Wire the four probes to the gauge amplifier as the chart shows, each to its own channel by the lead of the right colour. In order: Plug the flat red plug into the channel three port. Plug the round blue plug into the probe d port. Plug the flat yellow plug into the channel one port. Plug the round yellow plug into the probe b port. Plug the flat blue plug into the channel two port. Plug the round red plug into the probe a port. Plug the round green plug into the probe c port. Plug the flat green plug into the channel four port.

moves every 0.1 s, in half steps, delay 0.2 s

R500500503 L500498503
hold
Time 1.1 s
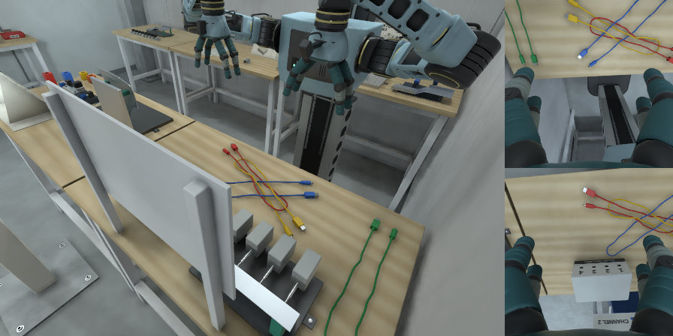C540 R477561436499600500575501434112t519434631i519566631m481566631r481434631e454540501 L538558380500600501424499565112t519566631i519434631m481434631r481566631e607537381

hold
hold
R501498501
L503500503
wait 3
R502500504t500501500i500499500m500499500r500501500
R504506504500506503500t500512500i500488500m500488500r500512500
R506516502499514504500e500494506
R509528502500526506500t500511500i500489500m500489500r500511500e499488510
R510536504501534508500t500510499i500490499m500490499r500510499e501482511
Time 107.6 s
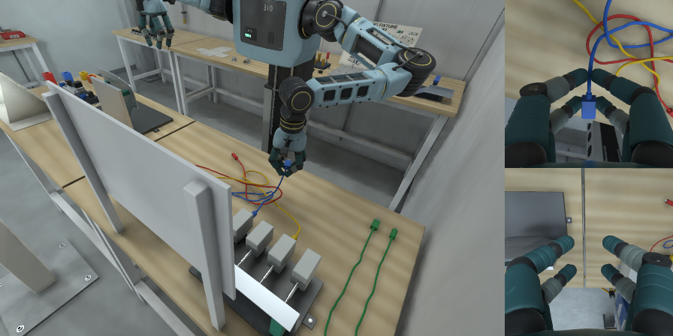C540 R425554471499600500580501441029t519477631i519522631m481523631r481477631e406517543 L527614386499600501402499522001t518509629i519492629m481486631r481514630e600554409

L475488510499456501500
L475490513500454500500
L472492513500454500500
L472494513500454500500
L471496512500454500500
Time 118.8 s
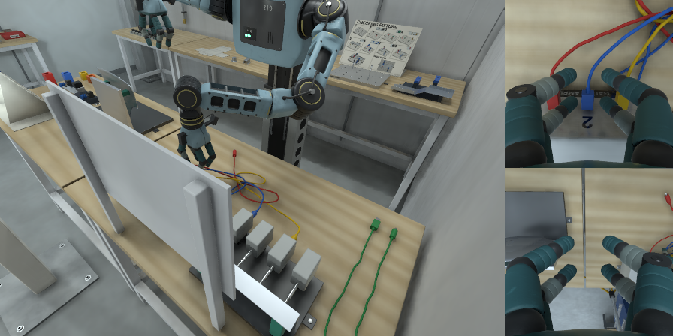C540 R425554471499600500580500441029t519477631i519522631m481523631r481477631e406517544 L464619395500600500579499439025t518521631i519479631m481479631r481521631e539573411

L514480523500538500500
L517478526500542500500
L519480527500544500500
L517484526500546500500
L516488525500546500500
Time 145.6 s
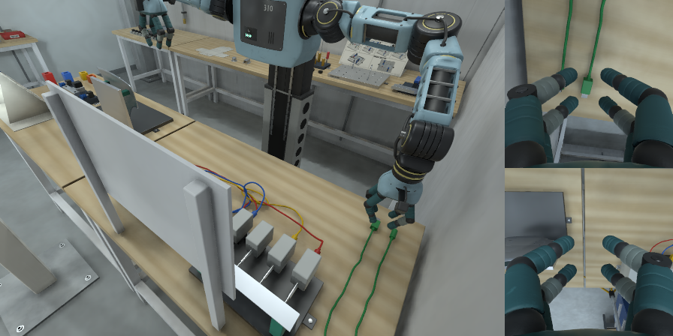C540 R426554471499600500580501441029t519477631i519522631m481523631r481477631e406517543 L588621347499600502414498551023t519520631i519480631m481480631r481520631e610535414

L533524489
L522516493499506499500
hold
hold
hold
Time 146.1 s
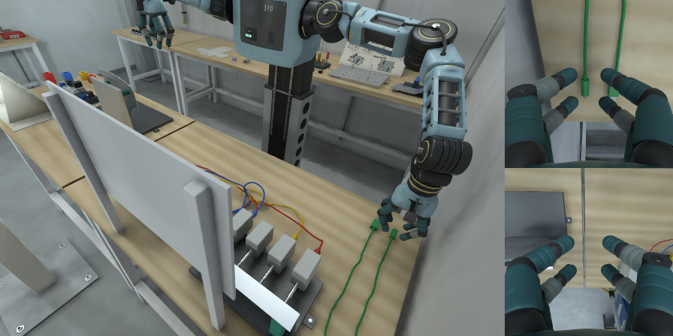C540 R426554471499600500580501441029t519477631i519522631m481523631r481477631e406517543 L595626345500600501420499559023t519520631i519480631m481480631r481520631e609539413

hold
L502512504
L504526504
L506536505
L506538505
L504534504
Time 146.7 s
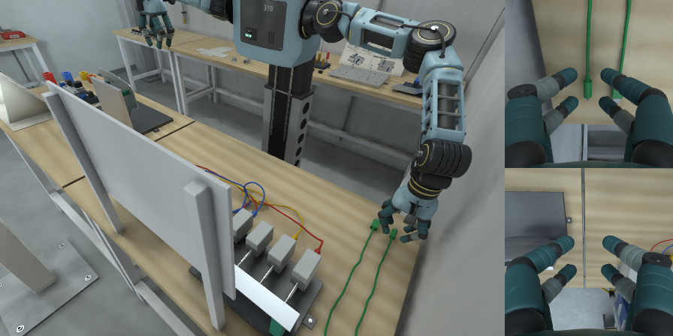C540 R426554471499600500580501441029t519477631i519522631m481523631r481477631e406517543 L595629345500600501420499560023t519520631i519480631m481480631r481520631e608540412

L500530503
L500524503
L500518503
L500512503
L501508501
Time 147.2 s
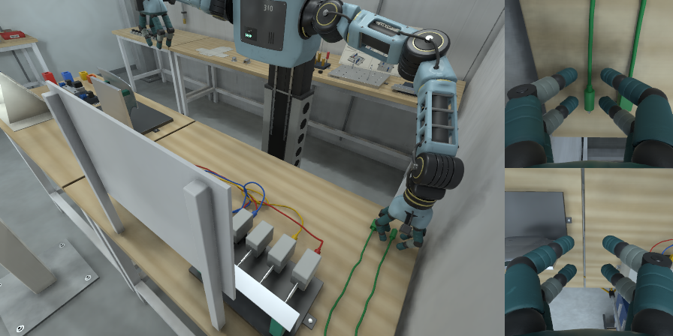C540 R426554471499600500580501441029t519477631i519522631m481523631r481477631e406517543 L596636345500600501420499560023t519520631i519480631m481480631r481520631e606544412

hold
hold
Lt500498499i500503499m500503499r500497499
Lt500495499i500508498m500508498r500492498
Lt500492497i500512496m500512496r500488496
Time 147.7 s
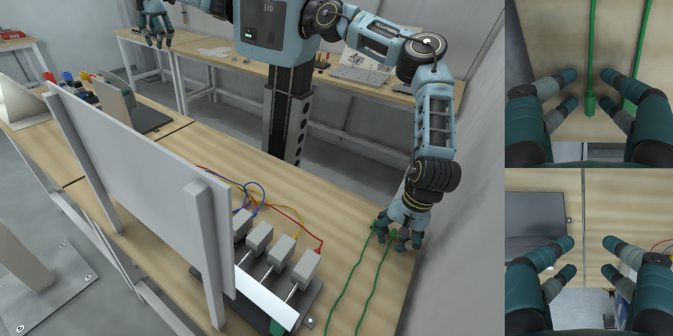C540 R425554471499600500580501441029t519477631i519522631m481523631r481477631e406517543 L596638345500600501420499560023t519520631i519480631m481480631r481520631e606545411

Lt500491497i500514495m500514495r500486495
Lt500485494i500521490m500521490r500479490
Lt500485493i500522488m500525487r500474486
Lt500487494i500519489m500526486r500473485
Lt500487494
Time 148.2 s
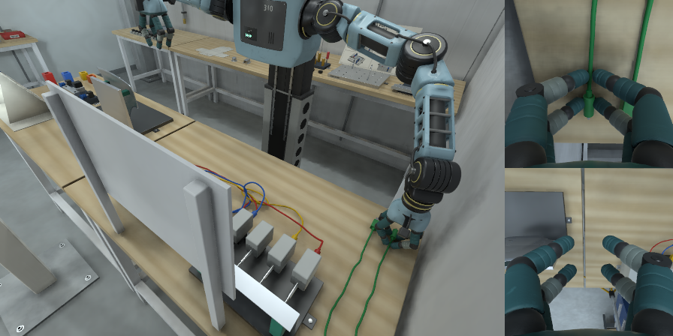C540 R426554471499600500580501441029t519477631i519522631m481523631r481477631e406517543 L596638345500600501420499560000t519509627i519495626m481488628r481512629e606545411

Lt500488495i500517491m500524487r500475487
Lt500492497i500512494m500519491r500480491
Lt500495499i500507498m500514495r500486495
Lt500497500i500504499m500510497r500489496
Lt500496499i500506498m500512496r500487495
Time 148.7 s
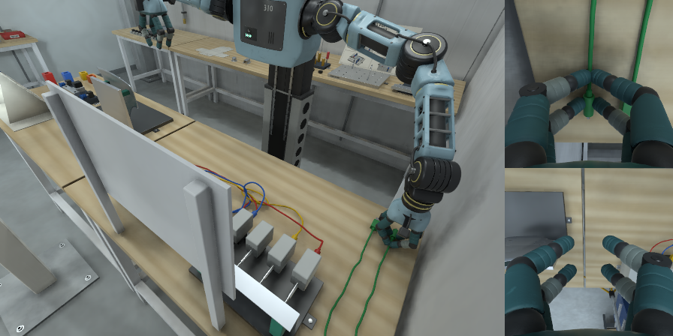C540 R426554471499600500580501441029t519477631i519522631m481523631r481477631e406517543 L596638345500600501420499560000t519508628i519495627m481488629r481512629e606545411

Lt500494498i500508497m500515494r500485494
Lt500493497i500510496m500516493r500484493
Lt500492497i500511495m500518492r500482492
Lt500491496i500512493m500519491r500481491
Lt500495498i500507497m500514495r500486495
Lt500499500i500501500m500507498r500493498
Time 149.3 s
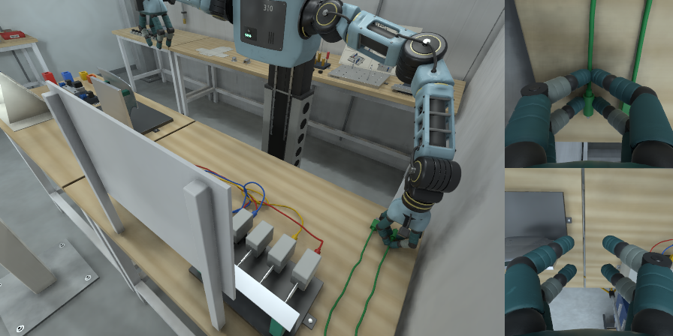C540 R425554471499600500580501441029t519477631i519522631m481523631r481477631e406517543 L596637345500600501420499560000t519508629i519494628m481488630r481512630e606545411

L500496503i500500501m500506498r500494498
L500492503i500501500m500508498r500492498
L500484503t500497499i500503499m500510497r500490497
L499476504t500499500i500502499m500508498r500492498
L492468506500496500500t500498500r500492497
L481464510500492500500m500508497
L474462512500484500500i500503499r500491497
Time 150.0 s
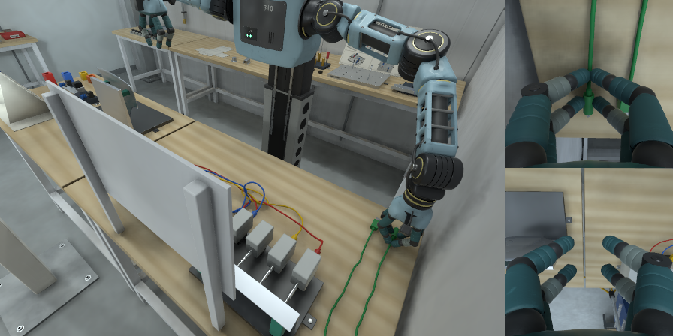C540 R426554471499600500580501441029t519477631i519522631m481523631r481477631e406517543 L595633345500600501419500559000t519508630i519494629m481488631r481512631e607543412

L467462513500478500500t500498499m500509497
L463460515500472500500
L457458515501470501500
L457460515501468501500
L456466517501466501500t500498499
